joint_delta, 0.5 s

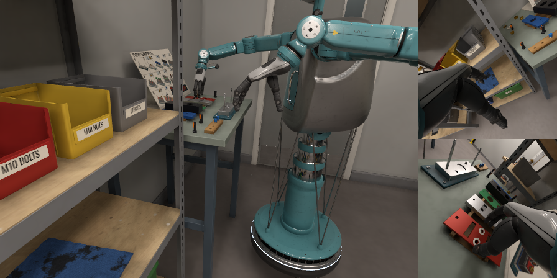R joints 91 47 -98 65 128 -60 -74, 565 -274 892, 0 0 -100, 20 98 0, 60, tips 15 10 125, 24 84 126, 6 84 125. L joints 98 121 -83 137 84 -59 19, 319 449 1023, 0 0 -100, -100 0 0, 96, tips 15 12 123, 21 -106 124, 4 -106 125. Torso joints 291. Base. Camera 403 1172 1210, 7 -92 -37, -100 -8 3

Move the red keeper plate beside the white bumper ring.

R490493487488513513482498t500501500i500499500m500499500 L499500496500496503501500 T502 B500500500
